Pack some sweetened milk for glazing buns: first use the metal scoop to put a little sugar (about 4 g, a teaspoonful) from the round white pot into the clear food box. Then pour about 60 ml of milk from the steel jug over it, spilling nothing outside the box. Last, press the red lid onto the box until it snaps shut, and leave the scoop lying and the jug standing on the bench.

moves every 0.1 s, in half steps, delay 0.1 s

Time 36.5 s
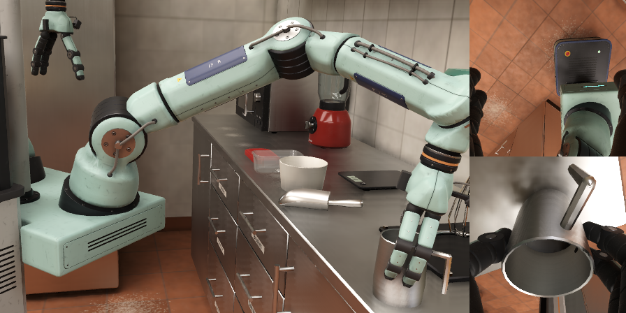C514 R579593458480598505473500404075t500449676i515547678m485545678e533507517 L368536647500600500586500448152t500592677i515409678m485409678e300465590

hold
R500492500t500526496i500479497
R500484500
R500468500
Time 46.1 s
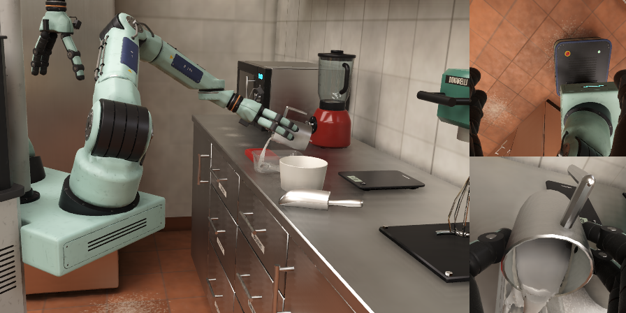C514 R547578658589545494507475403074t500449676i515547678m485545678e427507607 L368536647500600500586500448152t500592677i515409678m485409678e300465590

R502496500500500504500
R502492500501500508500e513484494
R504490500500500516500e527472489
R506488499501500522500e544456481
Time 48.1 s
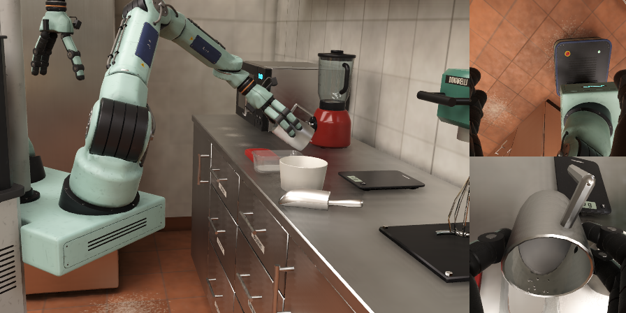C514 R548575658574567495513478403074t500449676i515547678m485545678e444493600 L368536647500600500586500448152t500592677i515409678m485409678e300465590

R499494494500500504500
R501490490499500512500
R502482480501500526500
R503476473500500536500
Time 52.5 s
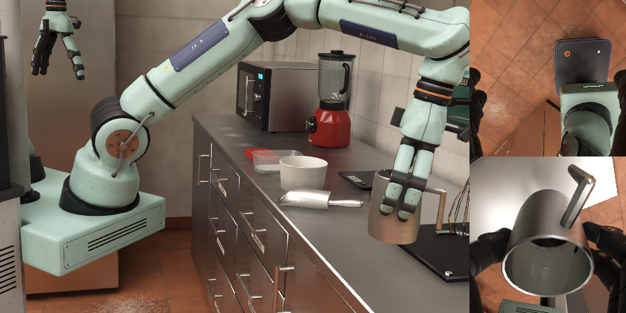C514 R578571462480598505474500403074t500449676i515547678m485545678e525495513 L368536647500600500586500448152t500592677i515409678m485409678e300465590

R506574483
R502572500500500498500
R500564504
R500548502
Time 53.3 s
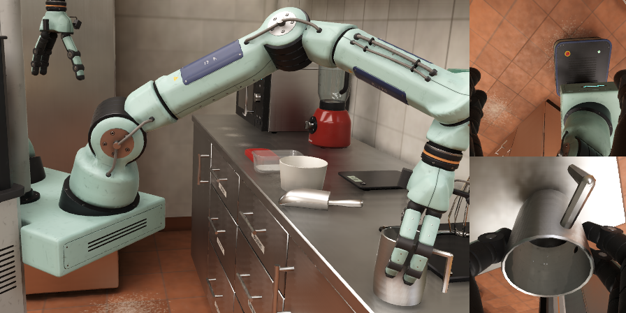C514 R580593458480598506473500404074t500449676i515547678m485545678e530503512 L368536647500600500586500448152t500592677i515409678m485409678e300465590

hold
R500498500
hold
R500500500t500519497i500484497m500485498
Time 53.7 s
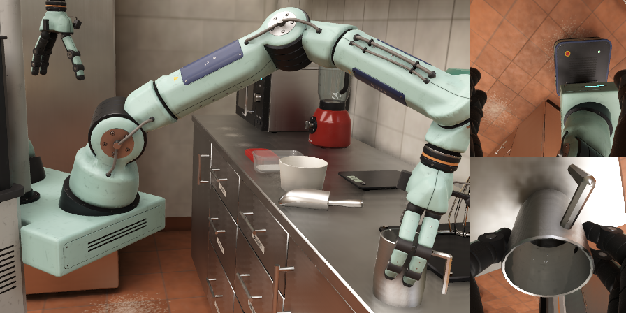C514 R580593458480598505473500404074t500449676i515547678m485545678e530503513 L368536647500600500586500448152t500592677i515409678m485409678e300465590

Rt500507500i500495500m500495500
Rt500499500i500501500m500501500
hold
Ri500501500m500501500
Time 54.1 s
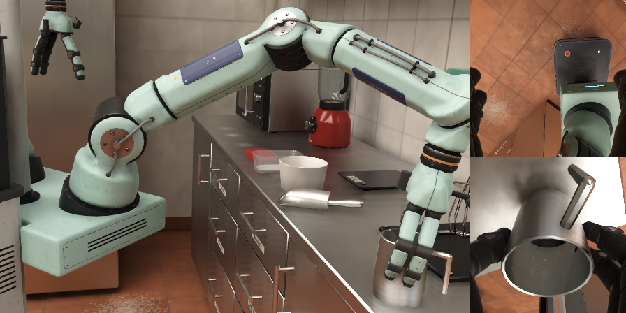C514 R580593458480598505473500404078t500447677i515548678m485546678e530503513 L368536647500600500586500448152t500592677i515409678m485409678e300465590

Rt500499500
Rt500498500i500503500m500503500
Rt500493500i500507500m500509500
Rt500490500i500511500m500513500
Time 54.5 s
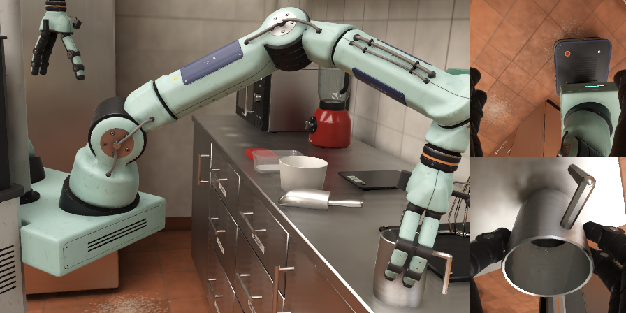C514 R580593458480598505473500404081t500445677i515550678m485548678e530503513 L368536647500600500586500448152t500592677i515409678m485409678e300465590

Rt500489500i500511500m500513500
Rt500490500i500511500m500512500
Rt500492500i500509500m500509500
Rt500496500
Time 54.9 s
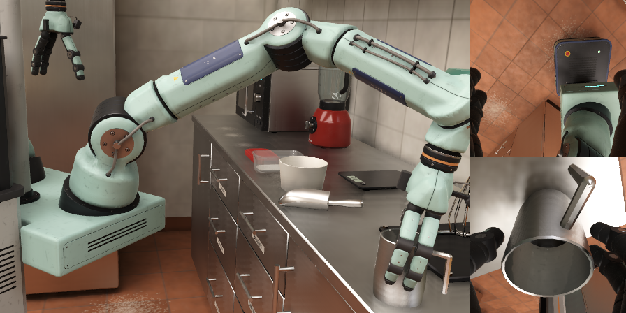C514 R580593458480598505473500404108t500433677i515563678m485564679e530503513 L368536647500600500586500448152t500592677i515409678m485409678e300465590

hold
hold
hold
hold
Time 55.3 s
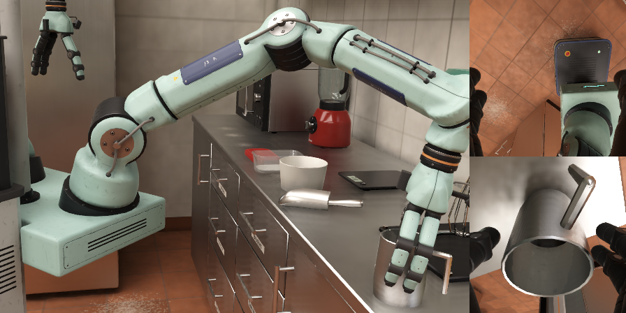C514 R580593458480598505473500404114t500431677i515567678m485567679e530503513 L368536647500600500586500448152t500592677i515409678m485409678e300465590

hold
R500484500
R500464500
R500434500
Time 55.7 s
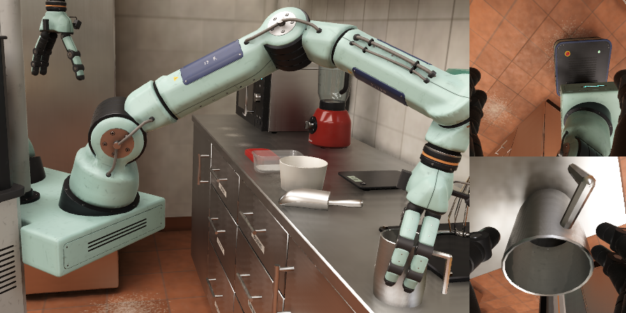C514 R580591458480598505473500404114t500430677i515567678m485567679e529502512 L368536647500600500586500448152t500592677i515409678m485409678e300465590

R497414506500498500500
R488412534502492498500
R477426563502484498500
R470458586500478498500e431416534
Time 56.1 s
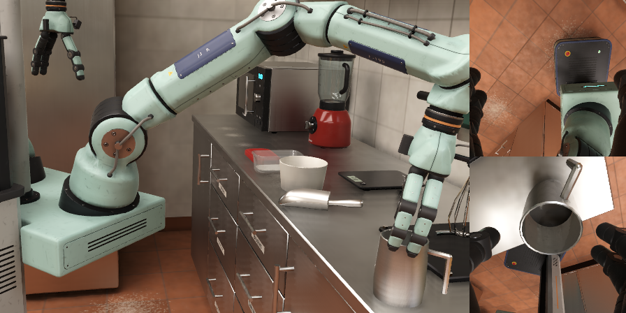C514 R578574463482598505477501403114t500430677i515568678m485567679e521489515 L368536647500600500586500448152t500592677i515409678m485409678e300465590

R465488599500474498500e417412512
R464504605500472496500e410418488
R464506607500472496500e412432470
R463504611502472496500e422446467
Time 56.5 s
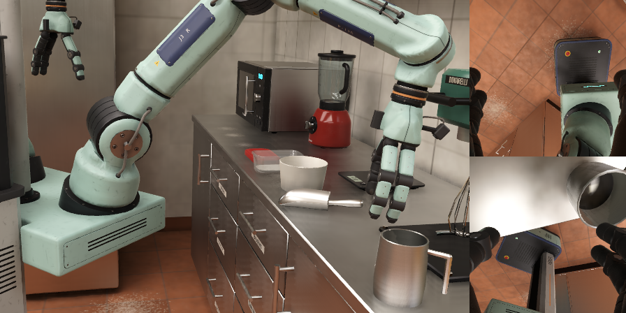C514 R571571484484599501496500400115t500430677i515568678m485567679e502472514 L368536647500600500586500448152t500592677i515409678m485409678e300465590

R463502615501470494500
R461504619501468494500
R461506619502468496500
R463506619504470496500
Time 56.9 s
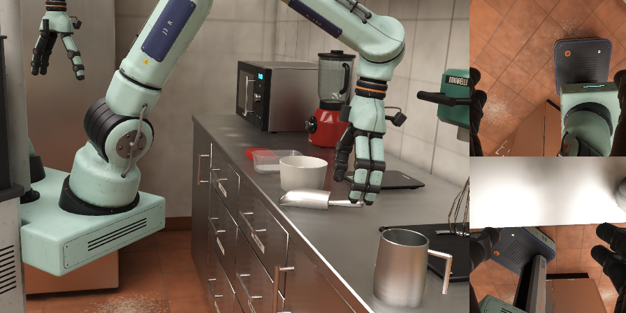C514 R562572508489599498519500402115t500430677i515568678m485567679e489464509 L368536647500600500586500448152t500592677i515409678m485409678e300465590

R465504619504470496500
R465504619504470496500
R465504619504470496500
R467504619504470496500
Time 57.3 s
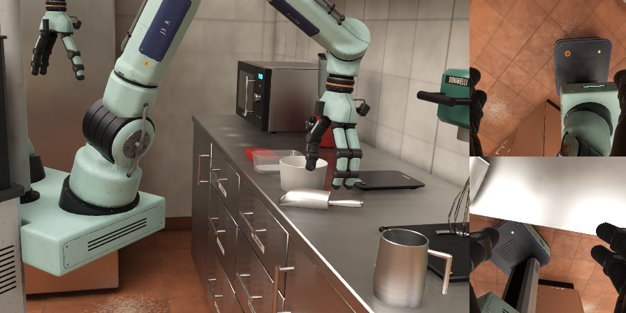C514 R555574534493600497541500409115t500430677i515568678m485567679e485462510 L368536647500600500586500448152t500592677i515409678m485409678e300465590

R467504619504470496500
R470504620505468495500
R472504620505468495500
R474502620505470495500
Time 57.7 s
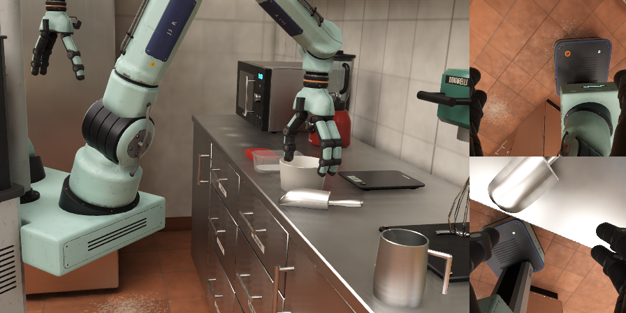C514 R548574560498600499561500421115t500430677i515568678m485567679e486462517 L368536647500600500586500448152t500592677i515409678m485409678e300465590

R474502620505470495500
R474502620505470495500
R476500622507470495500
R478500621508468497500
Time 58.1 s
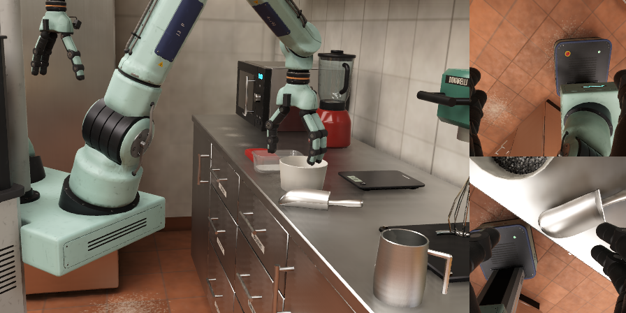C514 R542575586501600501577500437115t500430677i515568678m485567679e488464529 L368536647500600500586500448152t500592677i515409678m485409678e300465590

R480500619506468497500
R480502621506470497500
R482502621508470497500
R482504621508470497500
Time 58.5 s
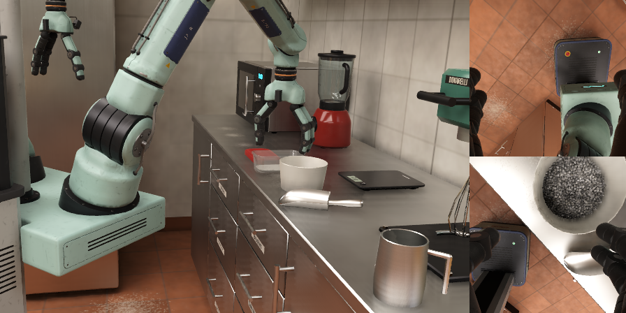C514 R537575612502600505590501456115t500430677i515568678m485567679e490468545 L368536647500600500586500448152t500592677i515409678m485409678e300465590

R484504621508470497500
R486506620508470497500
R488508622510470497500
R490512622510470499500
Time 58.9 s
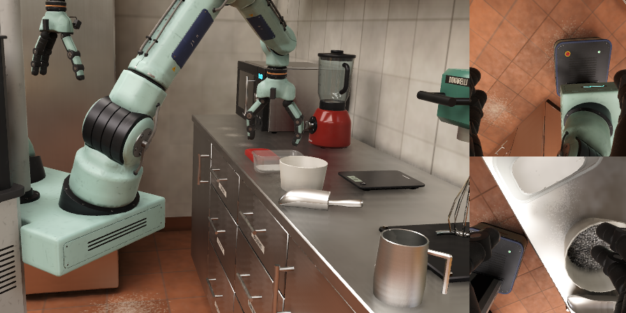C514 R533576639502599510598501478115t500430677i515568678m485567679e492476561 L368536647500600500586500448152t500592677i515409678m485409678e300465590

R492512620508470499500
R492514618508470499500
R491514614508470499500
R494512605508474499500
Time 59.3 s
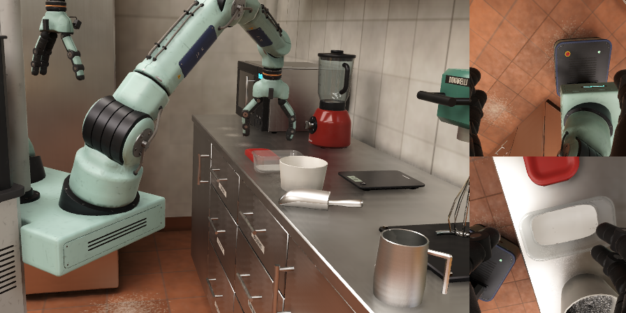C514 R530579665499599515600501501115t500430677i515568678m485567679e494490579 L368536647500600500586500448152t500592677i515409678m485409678e300465590

R496510589508478499500
R497510579506480499500
R498508569506484499500
R498508555504488500500
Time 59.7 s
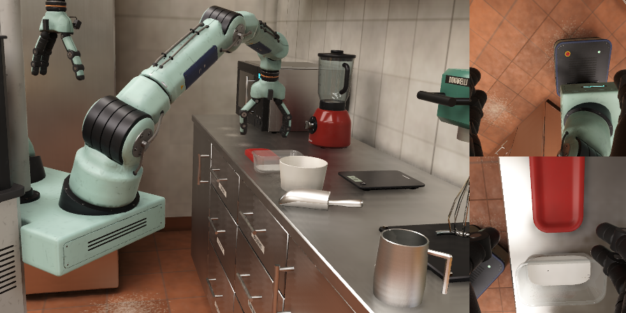C514 R529581684496598518598501517115t500430677i515568678m485567679e494506593 L368536647500600500586500448152t500592677i515409678m485409678e300465590

R500504538504490500500
R500502518
hold
hold
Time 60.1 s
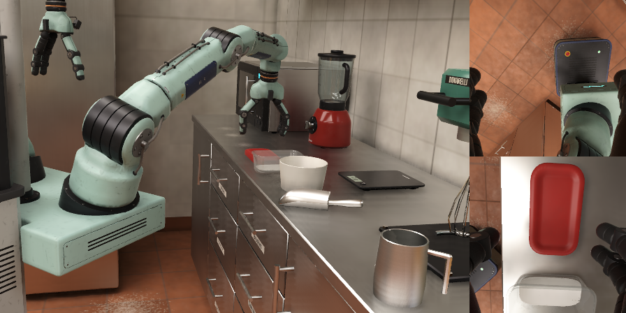C514 R528582691495598520597500523115t500430677i515568678m485567679e493513597 L368536647500600500586500448152t500592677i515409678m485409678e300465590

hold
R502510504
R505524505
R507546507
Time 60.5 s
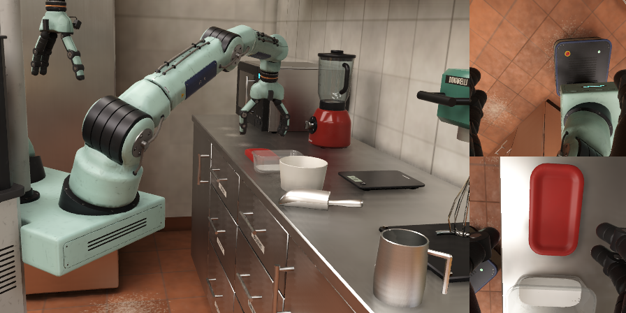C514 R529583691495598520597500523115t500430677i515568678m485567679e493514597 L368536647500600500586500448152t500592677i515409678m485409678e300465590

R507562511
R507568511500498500500
R507566509
R505552505
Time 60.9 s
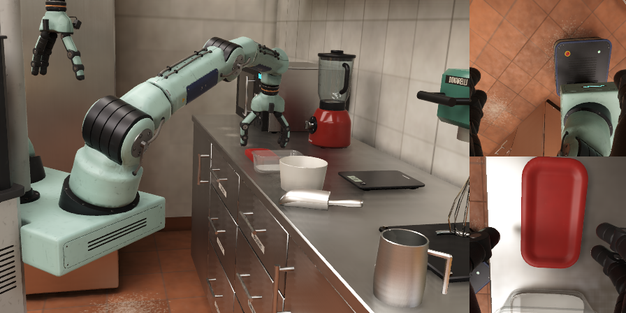C514 R530596693495598520597501524115t500430677i515568678m485567679e495523600 L368536647500600500586500448152t500592677i515409678m485409678e300465590

R502538502
R500524500
R500514500
R500506500
